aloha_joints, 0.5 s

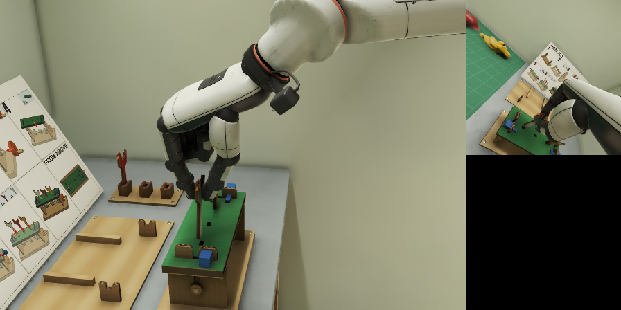R joints -7 -20 116 -25 50 -8, 538 34 196, 8 -14 -99, 99 8 7, 0, tips 22 55 176, 23 77 178, 9 64 89, -15 61 80, -31 60 72. Torso joints 316. Base. Camera 301 630 534, 27 -87 -41, -96 -29 -1
[-0.117, -0.349, 2.028, -0.440, 0.879, -0.142, 0.00, 0.022, 0.055, 0.176, 0.023, 0.077, 0.178, 0.009, 0.064, 0.089, -0.015, 0.061, 0.080, -0.031, 0.060, 0.072, 0.316, 0.000, 0.000, 0.000]

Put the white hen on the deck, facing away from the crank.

[-0.118, -0.315, 2.003, -0.452, 0.920, -0.164, 0.00, 0.023, 0.063, 0.174, 0.024, 0.069, 0.176, 0.009, 0.064, 0.089, -0.015, 0.061, 0.079, -0.030, 0.059, 0.073, 0.316, 0.000, 0.000, 0.000]
